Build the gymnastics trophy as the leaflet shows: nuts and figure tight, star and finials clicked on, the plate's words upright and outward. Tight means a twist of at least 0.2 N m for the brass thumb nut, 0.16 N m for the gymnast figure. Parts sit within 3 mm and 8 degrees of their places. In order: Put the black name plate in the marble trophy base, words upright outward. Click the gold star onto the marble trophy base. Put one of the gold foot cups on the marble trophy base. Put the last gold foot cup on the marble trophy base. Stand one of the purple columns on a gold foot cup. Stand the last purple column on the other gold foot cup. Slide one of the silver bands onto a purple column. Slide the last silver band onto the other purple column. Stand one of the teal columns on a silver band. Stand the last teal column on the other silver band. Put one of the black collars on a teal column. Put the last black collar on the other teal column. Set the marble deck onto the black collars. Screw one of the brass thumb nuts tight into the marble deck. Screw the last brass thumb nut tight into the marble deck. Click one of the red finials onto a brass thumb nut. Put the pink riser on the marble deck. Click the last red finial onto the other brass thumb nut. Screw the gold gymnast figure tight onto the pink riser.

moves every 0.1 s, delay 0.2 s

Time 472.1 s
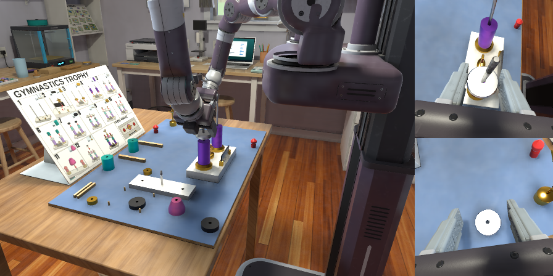C524 R488610541464571440414499551068e528507550 L496587453524571567594500466047e484477413

L500503498
L500501499
hold
hold
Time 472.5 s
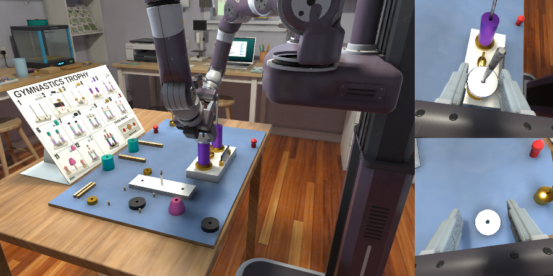C524 R488610541464571440414499551068e528507551 L496590452524571567594500466047e483480413

L501500499500500500514
hold
hold
L500499499
hold
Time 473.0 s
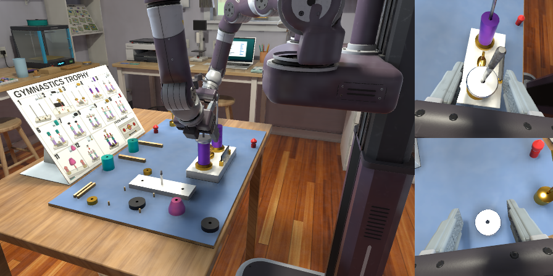C524 R488610541464571440414499551068e528507550 L496591452524571566594500466061e483481413

L500498499
L500497497
L499495495
L497493492
L495492488
L492493484
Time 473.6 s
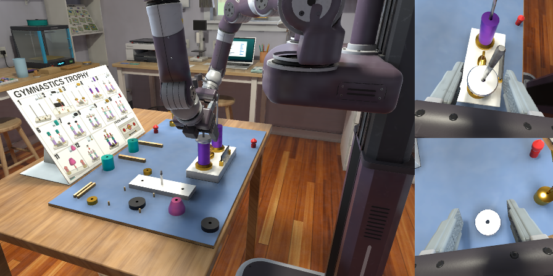C524 R488610541464571440414499551068e528507550 L496590451524571566594500466061e483479412

L488495480
L482498480500499500493
L475501484500497500500
L468502492500494500500
